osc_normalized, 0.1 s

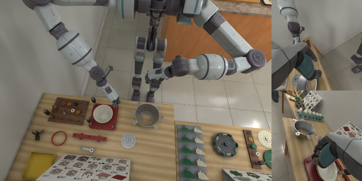R 530 -227 130, -2 1 -100, 75 66 -1, 17, tips 20 41 152, 34 79 154, 9 77 153. L 413 22 226, -2 -2 -100, 2 100 -2, 23, tips 21 -28 153, 22 -88 154, 9 -54 93. Base. Camera 996 -63 1113, -50 -2 -87, -10 99 3

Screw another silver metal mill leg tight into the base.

[0.005, 0.000, -0.001, -0.005, 0.011, -0.300, 0.97, 0.007, 0.001, 0.000, 0.000, -0.007, 0.001, 0.000, 0.000, 0.000, 0.000, 0.000, 0.000, 0.000, 0.000, 0.000, 0.61, 0.000, 0.000, 0.000, 0.000, 0.000, 0.000, 0.000, 0.000, 0.000, 0.000, 0.000, 0.000]
